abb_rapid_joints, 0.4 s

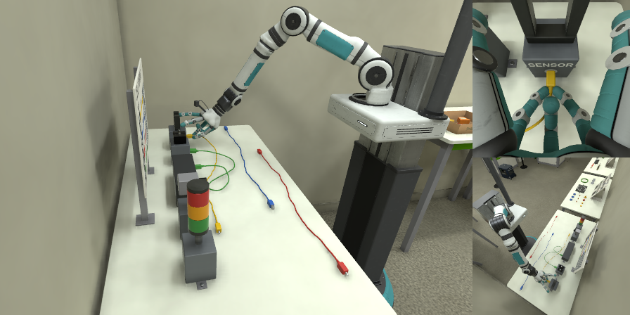R joints 35 58 91 106 25 9, 697 -319 51, 70 1 -72, -58 -59 -57, 83, tips 0 -119 127, 112 -36 129, 6 6 146, 12 -17 93, -9 -4 147. Torso joints 795. Base. Camera 838 958 597, -23 -86 -46, -97 24 5
MoveAbsJ [34.7,57.8,91.0,106.5,24.8,9.5], vmax, fine, tool0;
g_MoveTo 83.3;
Set_thumb [0.0,-119.1,127.1];
Set_index [111.8,-36.3,129.1];
Set_middle [6.1,6.3,146.4];
Set_ring [12.1,-17.1,93.1];
Set_little [-9.0,-3.8,146.9];
Set_torso [794.9];
Set_base [0.0,0.0,0.0];

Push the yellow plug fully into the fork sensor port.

MoveAbsJ [34.2,58.4,89.4,106.1,24.7,10.5], vmax, fine, tool0;
g_MoveTo 68.7;
Set_thumb [0.0,-118.1,127.4];
Set_index [112.1,-36.1,129.8];
Set_middle [2.6,3.9,145.5];
Set_ring [11.8,-16.6,93.5];
Set_little [-4.4,-1.2,145.1];
